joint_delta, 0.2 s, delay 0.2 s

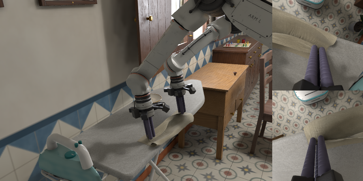R joints 107 16 53 86 -38 -78 47, 593 -35 906, -16 0 -99, -49 87 8, 9. L joints 127 -10 -11 90 35 -57 31, 610 244 906, -17 0 -99, -49 87 8, 9. Torso joints 781. Camera 157 949 1411, 55 -76 -34, -82 -57 -7

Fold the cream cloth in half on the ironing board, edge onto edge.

R496497502477521484489531 L489503498471502473517529
